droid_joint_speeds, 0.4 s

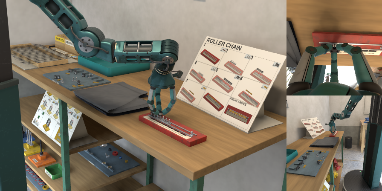R joints 70 37 57 39 -106 77, 305 -418 56, 0 0 -100, -76 -65 0, 15, tips 0 -15 152, 13 8 153, -15 8 152. Torso joints 762. Base. Camera -835 -966 551, 83 45 -33, 49 -87 3

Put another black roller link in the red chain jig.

[0.00, 0.01, -0.04, 0.00, 0.02, -0.01, 1.00, 0.000, 0.000, 0.000, 0.000, 0.000, 0.000, 0.000, 0.000, 0.000, 0.000, 0.000, 0.000, 0.000]
